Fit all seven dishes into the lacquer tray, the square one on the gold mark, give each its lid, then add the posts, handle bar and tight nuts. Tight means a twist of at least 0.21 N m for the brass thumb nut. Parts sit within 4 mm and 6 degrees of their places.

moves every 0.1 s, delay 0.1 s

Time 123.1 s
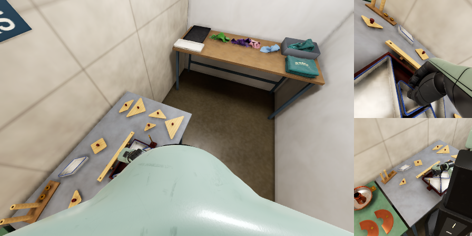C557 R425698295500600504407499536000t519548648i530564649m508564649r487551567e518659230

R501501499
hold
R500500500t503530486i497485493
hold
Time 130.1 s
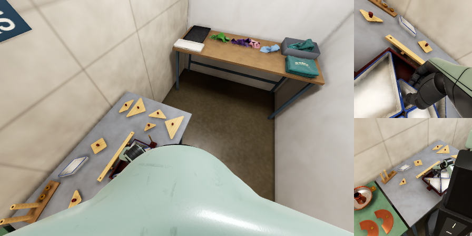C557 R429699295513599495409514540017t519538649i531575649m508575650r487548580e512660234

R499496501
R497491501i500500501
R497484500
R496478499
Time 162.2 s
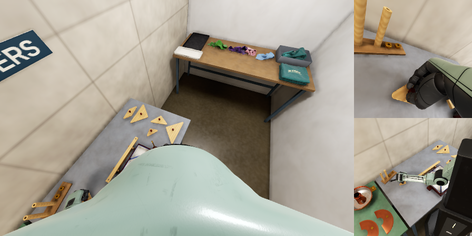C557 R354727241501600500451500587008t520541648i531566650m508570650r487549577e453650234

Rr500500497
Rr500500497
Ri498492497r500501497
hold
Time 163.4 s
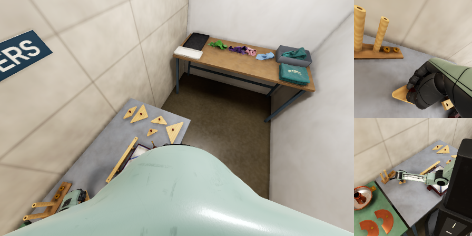C557 R354719241500600500451500587007t519542648i531565650m507569649r487551568e454650235

R519474515500504499500
R529484523500505499500
R534493529500506500500
R535498532500507500500
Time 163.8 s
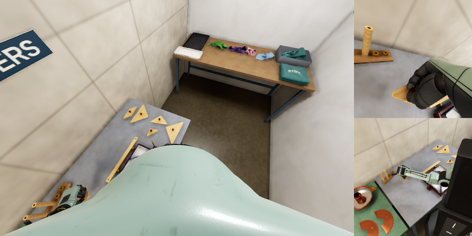C557 R362707247500600500455500589007t519542648i531565650m507569649r487551568e462654238

R535501532501507499500
R534501530501506499500
R535500530500506499500
R538499529500506499500
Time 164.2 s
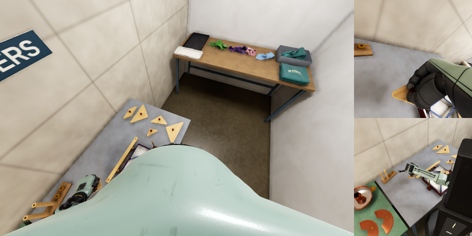C557 R377707261500600500464500593006t519542648i531565650m507569649r487551568e475659242

R540499527501506500500
R540499526501505500500
R540500524501505499500
R541501523500505499500
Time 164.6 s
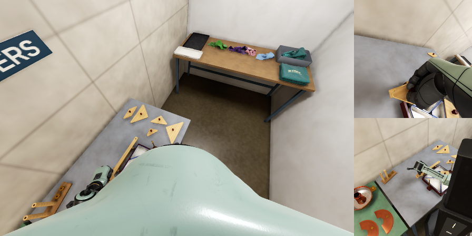C557 R394706273500600500471500596006t519542648i531565650m507569649r487551568e490661245

R541501522500504500500
R540499521501503500500
R542499520501503499500
R543501519501503499500
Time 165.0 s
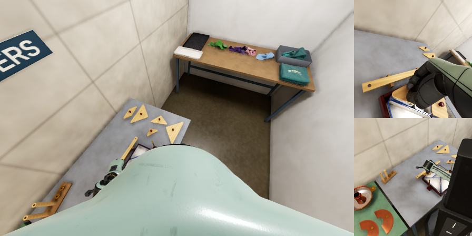C557 R412706282500600500477500597006t519542648i531565650m507569649r487551568e506662245

R540503517501503500500
R534505515t500515496r500501499
R524510511500502499500
R514514507
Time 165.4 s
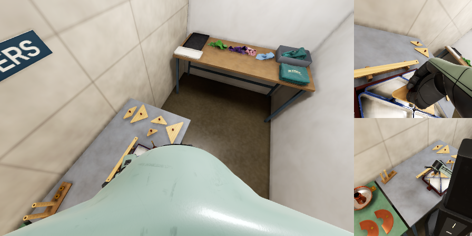C557 R429707290500600500481500598006t519542648i531565650m507569649r487551568e520660240

R505513503
R500509500501500500500
R499505500
hold
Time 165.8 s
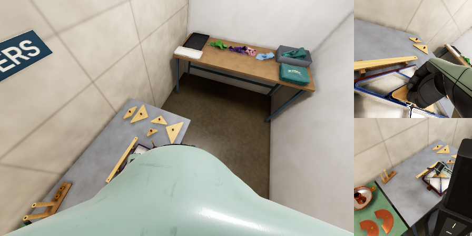C557 R433713292501600500482500598006t519542648i531565650m507569649r487552567e523659239

hold
hold
R500503499500502500500
R500507498499503500500
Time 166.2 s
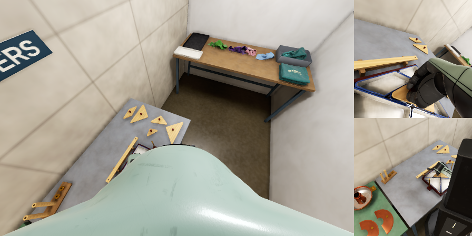C557 R433713292501600500482500598006t519542648i531565650m507569649r487552567e523659239

R500508499499502500500
R500507500
R501505500
R501505499
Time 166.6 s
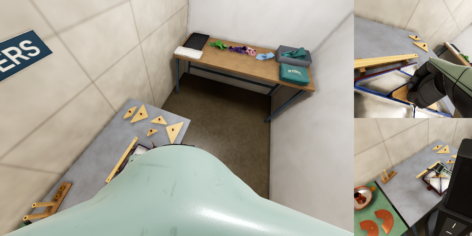C557 R433716291501600499485501599006t519542648i531565650m507570649r487552567e522659239

hold
hold
R501502500
R502501500
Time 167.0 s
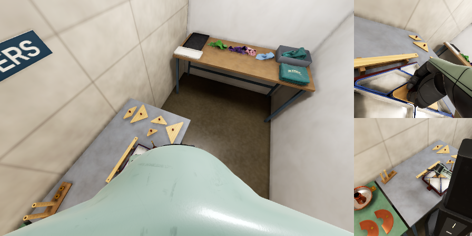C557 R433717291500600500485500599006t519543648i530565650m507570649r487552567e522659239

R502502500
R501502500
hold
R501501499
hold
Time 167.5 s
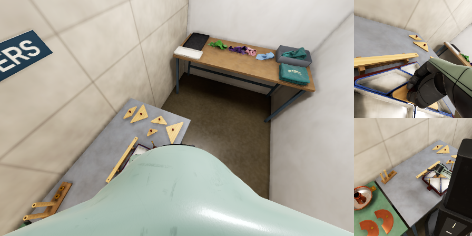C557 R433717291500600500485500599006t519542648i530565650m507570649r487552567e523659239

hold
Rt500511496i499495498m500493497
Rt500504499i500498499m500498499
Rt500499500i500501500m500501500
hold
Rt500499500i499501500m500501500
Rt500499500
Rt500497500i500503500m500503500
Rt500493500i500509500m500507500r500498504
Rt500491500i500515499m501511500r500497507
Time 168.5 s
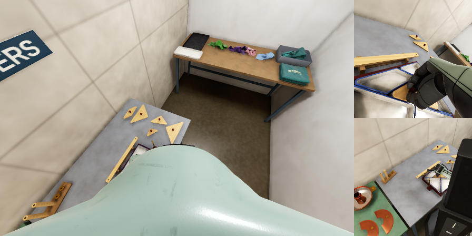C557 R433717291501600499485501599012t519540648i531569650m507573649r487552567e523659239

Rt501494500i500515499m501507500r500497509
Ri500507500m501502500r500499507
Ri500500501r500500505
Ri500497501r500500503
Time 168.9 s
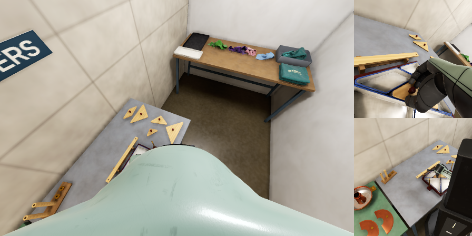C557 R433718291501600499485501599032t519532648i531584649m508582649r487548576e523659239

Ri500497500
Rr500500501
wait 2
R500498500
R500491500e500491500
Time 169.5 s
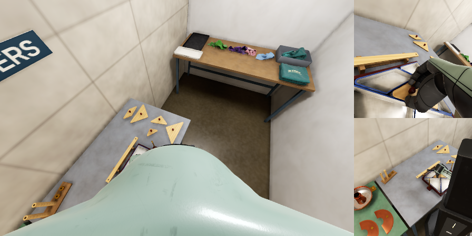C557 R433717291501600499485501599030t519532648i531581650m508581649r487549579e523659239

R500483500e500482500
R500479500e500478500
R500480500e500479500
R500485500e500484500
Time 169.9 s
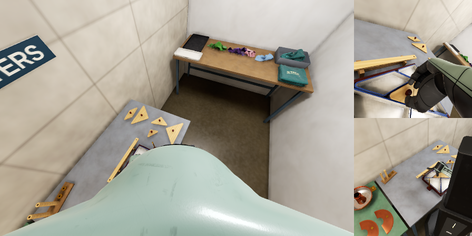C557 R433717291500600499485501599030t519532648i531581650m508581649r487549579e523659239

R500494500e500492500
hold
hold
R498499504500501500500
